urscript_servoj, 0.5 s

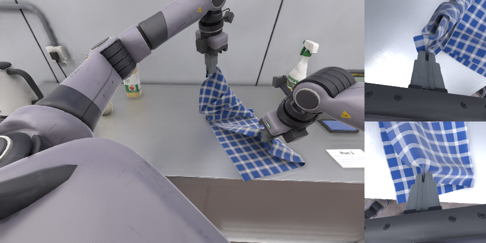R joints 100 -8 -95 65 -94 67 14, 516 135 118, 35 27 -90, 85 -50 18, 3. L joints 100 48 -72 70 -103 103 10, 564 395 233, 28 8 -96, -14 -98 -13, 3. Torso joints 384. Head 47 38. Camera 117 64 422, 54 58 -61, 73 -68 0
servoj([1.7371, -0.1390, -1.6649, 1.1348, -1.6464, 1.1652, 0.2497]) # right
rq_move(248) # right
servoj([1.7453, 0.8339, -1.2627, 1.2165, -1.7978, 1.7890, 0.1669]) # left
rq_move(247) # left
set_torso([0.384])
set_head([0.8216, 0.6601])

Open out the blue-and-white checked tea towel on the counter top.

servoj([1.8667, -0.0473, -1.6292, 1.2394, -1.7604, 1.0743, 0.1614]) # right
rq_move(241) # right
servoj([1.8582, 0.8866, -1.2933, 1.2217, -1.9468, 1.7202, -0.2191]) # left
rq_move(240) # left
